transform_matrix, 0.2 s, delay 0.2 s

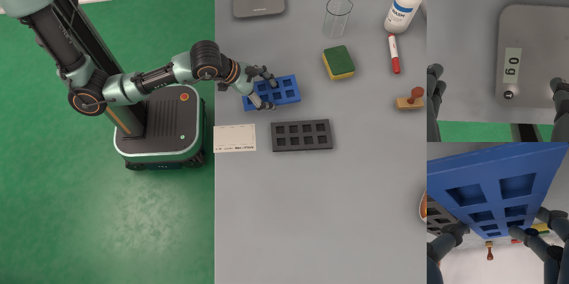R 563 -306 905, 64 7 -77, -2 100 7, 63, tips 0 -45 145, 12 51 146, -12 20 144. L 545 238 916, 0 0 -100, 0 -100 0, 126, tips 0 75 145, 12 -74 147, -12 -74 147. Camera 522 -800 1682, -14 41 -90, 99 0 -15
right matrix: -0.769 -0.017 0.640 0.563 0.034 0.997 0.068 -0.306 -0.639 0.074 -0.766 0.905; gripper: 0.063; thumb: 0.000 -0.045 0.145; index: 0.012 0.051 0.146; middle: -0.012 0.020 0.144
left matrix: 1.000 0.000 -0.003 0.545 0.000 -1.000 0.000 0.238 -0.003 0.000 -1.000 0.916; gripper: 0.126; thumb: 0.000 0.075 0.145; index: 0.012 -0.074 0.147; middle: -0.012 -0.074 0.147

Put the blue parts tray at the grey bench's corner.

right matrix: -0.764 0.013 0.645 0.544 0.055 0.997 0.045 -0.405 -0.643 0.070 -0.763 0.917; gripper: 0.047; thumb: 0.000 -0.022 0.141; index: 0.012 0.016 0.141; middle: -0.012 0.016 0.142
left matrix: 1.000 0.000 -0.001 0.544 0.000 -1.000 0.001 0.237 -0.001 -0.001 -1.000 0.916
